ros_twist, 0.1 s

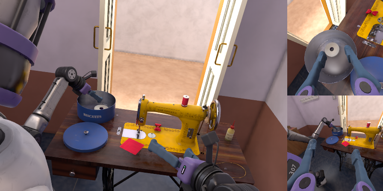R 409 -104 347, 26 93 -25, 85 -35 -40, 100. L 594 535 127, 70 -2 -71, -3 -100 0, 53. Camera 13 -374 753, 62 62 -49, 75 -66 12

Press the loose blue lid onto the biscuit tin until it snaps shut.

right_twist: {linear: {x: 0.000, y: 0.000, z: 0.000}, angular: {x: 0.00, y: 0.00, z: 0.00}}
right_gripper: {position: 0.100}
left_twist: {linear: {x: -0.164, y: -0.146, z: -0.002}, angular: {x: -0.01, y: -0.11, z: 0.02}}
left_gripper: {position: 0.040}
